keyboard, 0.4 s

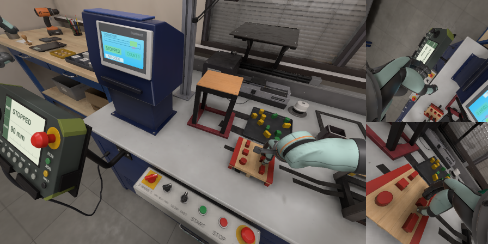R 319 444 289, 0 100 -1, 46 1 89, 27, tips 12 20 104, 20 58 105, 5 59 105. L -273 75 245, 48 62 62, 37 -79 49, 30, tips 13 -18 104, 20 -61 105, 6 -61 105. Base. Head -12 32. Camera 495, 3 69 72, 100 -4 0

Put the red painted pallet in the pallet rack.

R> a9 r75 s5
